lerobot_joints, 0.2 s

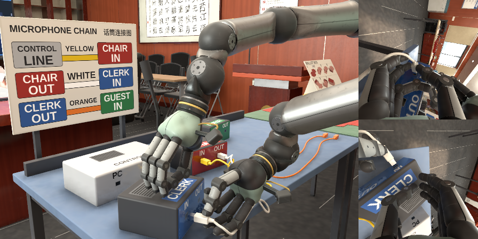R joints 85 5 -98 44 -51 -4 103, 791 -8 876, 45 22 -86, 78 38 50, 3, tips 0 -11 144, 23 10 147, 0 10 147, -23 10 147. L joints 71 0 -107 65 -54 -81 -11, 713 39 833, 87 36 -33, 28 17 94, 7, tips 0 3 141, 23 -27 147, 0 -21 149, -23 19 112. Torso joints 707. Base. Camera 917 547 1135, -27 -94 -22, -96 28 0
{"right_j1.pos": 85.4, "right_j2.pos": 4.6, "right_j3.pos": -98.2, "right_j4.pos": 43.6, "right_j5.pos": -51.3, "right_j6.pos": -4.0, "right_j7.pos": 103.1, "right_grip.pos": 3, "right_thumb_x.pos": 0.0, "right_thumb_y.pos": -10.9, "right_thumb_z.pos": 144.4, "right_index_x.pos": 23.0, "right_index_y.pos": 9.9, "right_index_z.pos": 146.8, "right_middle_x.pos": 0.0, "right_middle_y.pos": 10.0, "right_middle_z.pos": 146.8, "right_ring_x.pos": -23.0, "right_ring_y.pos": 9.9, "right_ring_z.pos": 146.8, "left_j1.pos": 70.8, "left_j2.pos": 0.2, "left_j3.pos": -106.7, "left_j4.pos": 64.8, "left_j5.pos": -53.7, "left_j6.pos": -81.2, "left_j7.pos": -10.7, "left_grip.pos": 5, "left_thumb_x.pos": 0.0, "left_thumb_y.pos": 3.3, "left_thumb_z.pos": 140.8, "left_index_x.pos": 23.0, "left_index_y.pos": -27.0, "left_index_z.pos": 146.6, "left_middle_x.pos": 0.0, "left_middle_y.pos": -21.2, "left_middle_z.pos": 148.6, "left_ring_x.pos": -23.0, "left_ring_y.pos": 19.3, "left_ring_z.pos": 112.2, "t1.pos": 706.9, "forward.pos": 0.0, "left.pos": 0.0, "turn_left.pos": 0.0}

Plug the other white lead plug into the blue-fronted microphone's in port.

{"right_j1.pos": 84.8, "right_j2.pos": 4.0, "right_j3.pos": -98.6, "right_j4.pos": 42.3, "right_j5.pos": -50.7, "right_j6.pos": -3.6, "right_j7.pos": 102.6, "right_grip.pos": 11, "right_thumb_x.pos": 0.0, "right_thumb_y.pos": -21.3, "right_thumb_z.pos": 148.5, "right_index_x.pos": 23.0, "right_index_y.pos": 10.2, "right_index_z.pos": 146.9, "right_middle_x.pos": 0.0, "right_middle_y.pos": 10.2, "right_middle_z.pos": 146.9, "right_ring_x.pos": -23.0, "right_ring_y.pos": 10.2, "right_ring_z.pos": 146.9, "left_j1.pos": 70.9, "left_j2.pos": -0.2, "left_j3.pos": -107.1, "left_j4.pos": 64.2, "left_j5.pos": -53.3, "left_j6.pos": -80.6, "left_j7.pos": -10.9, "left_grip.pos": 0, "left_thumb_x.pos": 0.0, "left_thumb_y.pos": -3.1, "left_thumb_z.pos": 137.4, "left_index_x.pos": 23.0, "left_index_y.pos": -26.6, "left_index_z.pos": 146.3, "left_middle_x.pos": 0.0, "left_middle_y.pos": -8.0, "left_middle_z.pos": 144.2, "left_ring_x.pos": -23.0, "left_ring_y.pos": 19.0, "left_ring_z.pos": 111.9, "t1.pos": 706.4, "forward.pos": -0.2, "left.pos": 0.1, "turn_left.pos": 0.0}
